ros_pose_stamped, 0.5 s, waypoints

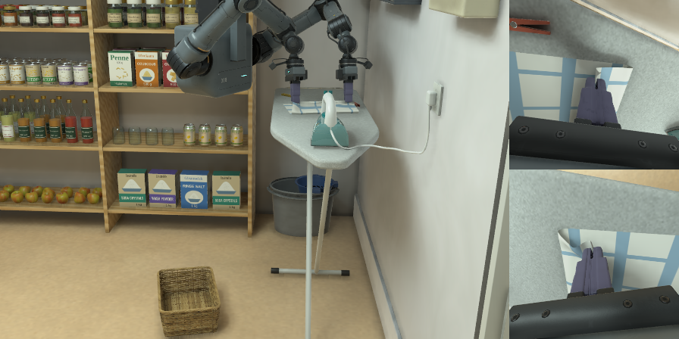R 352 36 925, 16 -17 -97, -76 60 -23, 2. L 508 176 925, 15 -17 -97, 65 -73 22, 2. Base. Camera 1482 -1874 1383, -54 78 -32, 82 57 1
right_pose: {position: {x: 0.3519, y: 0.0365, z: 0.9250}, orientation: {x: -0.431, y: 0.895, z: -0.112, w: 0.033}}
right_gripper: {position: 0.0016}
left_pose: {position: {x: 0.5080, y: 0.1763, z: 0.9247}, orientation: {x: 0.929, y: 0.352, z: 0.042, w: 0.105}}
left_gripper: {position: 0.0016}
base: {forward: 0.0000, left: 0.0000, turn_left: 0.000}

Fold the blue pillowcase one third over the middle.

right_pose: {position: {x: 0.3393, y: 0.0523, z: 0.9024}, orientation: {x: -0.427, y: 0.883, z: -0.187, w: 0.053}}
right_gripper: {position: 0.0000}
left_pose: {position: {x: 0.4946, y: 0.1912, z: 0.9020}, orientation: {x: 0.918, y: 0.348, z: 0.068, w: 0.179}}
left_gripper: {position: 0.0000}
base: {forward: 0.0000, left: 0.0001, turn_left: 0.000}
